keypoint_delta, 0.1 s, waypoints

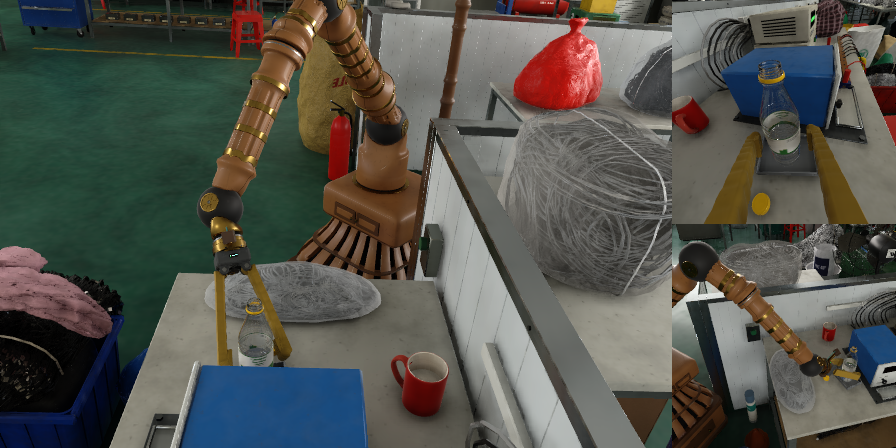R -114 752 755, 31 60 -74, -92 0 -39, 90. Camera 1587, 3 51 86, 100 -5 0

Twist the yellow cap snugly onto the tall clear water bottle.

R499499499502501502502503502
